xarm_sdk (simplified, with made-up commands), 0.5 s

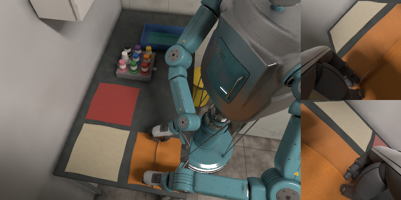R 417 83 14, 1 0 -100, 88 -47 1, 17, tips 16 33 123, 21 57 124, 4 73 125. L 507 249 16, 2 0 -100, -88 47 -1, 15, tips 15 -22 125, 21 -49 125, 4 -54 126. Base. Camera 559 386 885, -16 -51 -84, -95 31 0
right.set_servo_cartesian([416.8, 82.9, 14.3, 179.6, 0.0, 61.8])
right.set_gripper_position(151)
right.move_thumb(16.0, 32.9, 122.5)
right.move_index(21.2, 57.0, 124.0)
right.move_middle(3.8, 73.1, 124.8)
left.set_servo_cartesian([507.0, 249.1, 15.8, -179.3, 0.5, -118.0])
left.set_gripper_position(129)
left.move_thumb(15.3, -21.7, 124.6)
left.move_index(20.9, -48.7, 125.0)
left.move_middle(3.8, -53.9, 126.0)
base.move(0.0, 0.0, 0.0)

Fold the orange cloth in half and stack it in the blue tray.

right.set_servo_cartesian([416.6, 83.1, 14.1, 179.6, 0.0, 61.8])
right.set_gripper_position(115)
right.move_thumb(15.2, 35.3, 124.2)
right.move_index(21.2, 50.4, 125.0)
right.move_middle(3.8, 74.8, 125.6)
left.set_servo_cartesian([506.8, 249.5, 15.7, -179.3, 0.4, -118.0])
left.set_gripper_position(15)
left.move_thumb(15.4, -31.4, 123.3)
left.move_index(21.0, -45.0, 123.7)
left.move_middle(3.9, -50.2, 124.5)
base.move(-0.1, -0.1, 0.0)
